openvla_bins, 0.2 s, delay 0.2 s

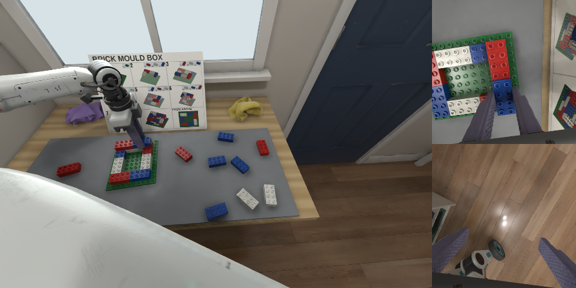R 539 318 270, 0 63 78, 39 72 -58, 128. L -280 -11 622, 0 63 77, -17 -76 62, 30. Base. Head 22 51. Camera 531, 0 -63 -78

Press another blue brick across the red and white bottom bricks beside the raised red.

128 128 128 128 128 128 255 128 128 129 128 128 128 1 128 128 128 128 128
